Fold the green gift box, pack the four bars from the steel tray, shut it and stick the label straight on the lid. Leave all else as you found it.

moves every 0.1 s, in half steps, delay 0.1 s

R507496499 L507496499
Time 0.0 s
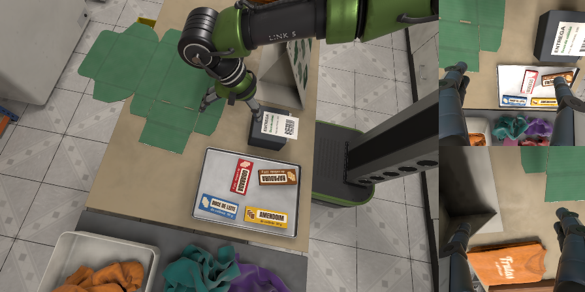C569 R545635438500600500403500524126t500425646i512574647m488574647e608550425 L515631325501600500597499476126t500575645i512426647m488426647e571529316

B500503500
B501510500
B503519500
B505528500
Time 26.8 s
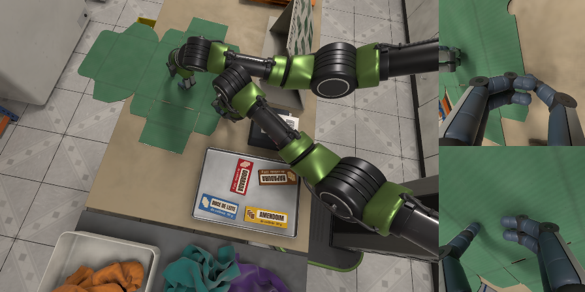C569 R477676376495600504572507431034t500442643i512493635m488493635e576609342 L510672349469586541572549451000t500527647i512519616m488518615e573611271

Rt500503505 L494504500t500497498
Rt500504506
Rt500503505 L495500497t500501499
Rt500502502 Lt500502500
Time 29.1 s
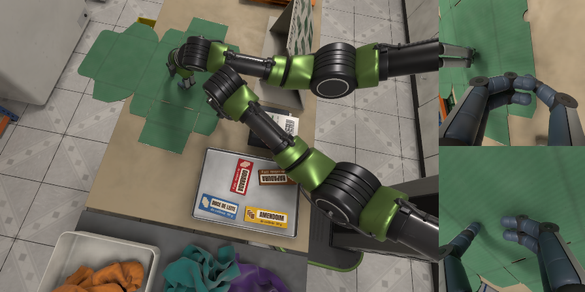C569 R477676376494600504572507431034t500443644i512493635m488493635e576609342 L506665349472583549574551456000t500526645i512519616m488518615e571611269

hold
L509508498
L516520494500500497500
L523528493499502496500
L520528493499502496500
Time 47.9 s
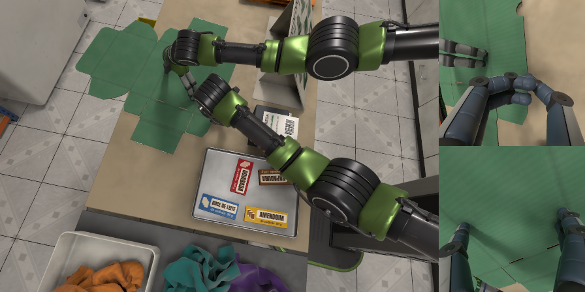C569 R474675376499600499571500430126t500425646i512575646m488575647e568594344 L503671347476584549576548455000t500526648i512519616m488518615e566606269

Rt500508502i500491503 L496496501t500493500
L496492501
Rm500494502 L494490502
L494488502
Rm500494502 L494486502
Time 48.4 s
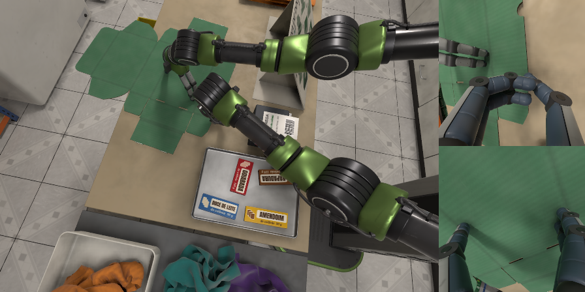C569 R475675376500600499571499430126t500425645i512574647m488574647e567594345 L503670347476584549576547455000t500527650i512519616m488518615e566606269

L493482501t500492499
L491482502
Rt500508504 L491480502
L494482502
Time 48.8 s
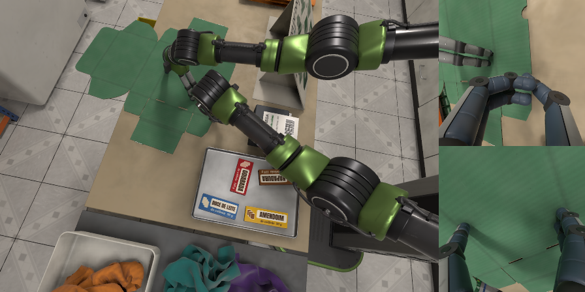C569 R475675376500600499571499430126t500425645i512574647m488574647e567594345 L501667347476584549576548456000t500522649i512519616m488518615e566606269

L497484503
L497488503
hold
hold
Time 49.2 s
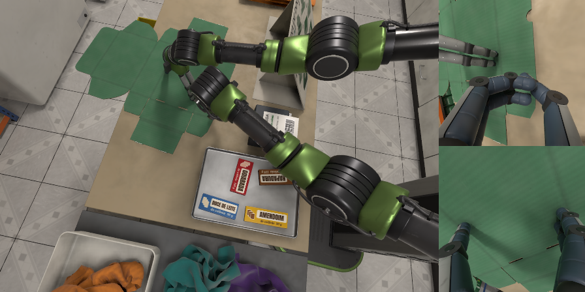C569 R474675376500600499571500430126t500425646i512574647m488574647e568594344 L501665347475584549576548456000t500520649i512519616m488518615e565604270

hold
R510520496 L510508494497498500500
R510522496 L519518489493496498500
Rt500506502 L527526485490494498500
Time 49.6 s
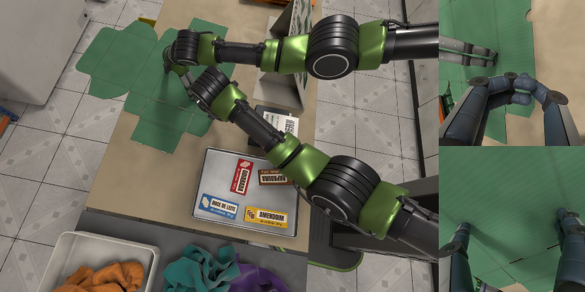C569 R474675376499600500571500430126t500426646i512575646m488575646e567594344 L502665347475584548576548456000t500520649i512519616m488518615e565605270

R512524495 L524526488492494497500
L518524490
R513526494t500505502 L509518495
Re496492501 L503514500
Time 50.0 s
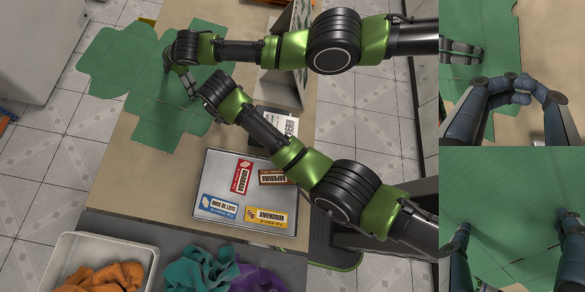C569 R474675376499600500571500430126t500426646i512575646m488575646e566590345 L506670345475587543578544456000t500520649i512519616m488518615e568608269

Ri500490504m500492503e494488500 L501514502
R513528494t500504502 L500514500
Re509524498 L498514501
L494510502498500501500
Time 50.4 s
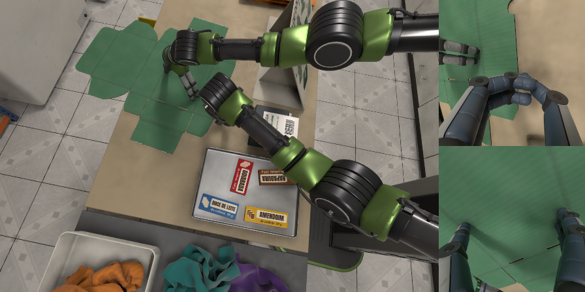C569 R474675376499600500571500430126t500426646i512575647m488575646e564587345 L506672345475587543578544456000t500520649i512519616m488518615e568608269

Rt500504501 L493506504
L490506504
Ri500491503 L491504502
L491504502
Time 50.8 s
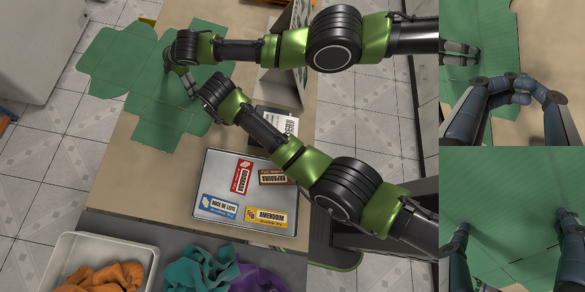C569 R474675376500600499571499430126t500425645i512574647m488574647e565589345 L505672345475587543578544456000t500519648i512519616m488518615e567607270

Rm500493502 L491504502
hold
hold
hold
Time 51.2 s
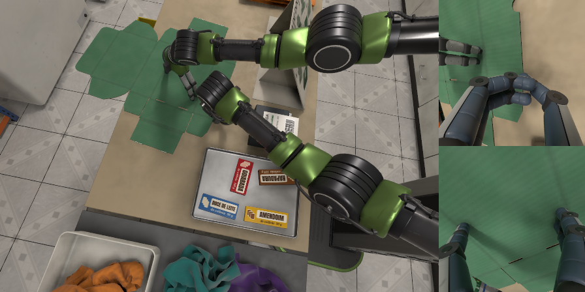C569 R475675376500600499571499430126t500425645i512573647m488573647e565589345 L504672346475587543578544456000t500519649i512519616m488518615e566605271

Rm500494502 Lt500482494
Ri500492502 Lt500474489
Rt500505503 L496504501t500475489
Rm500495502
R512528495t500507503
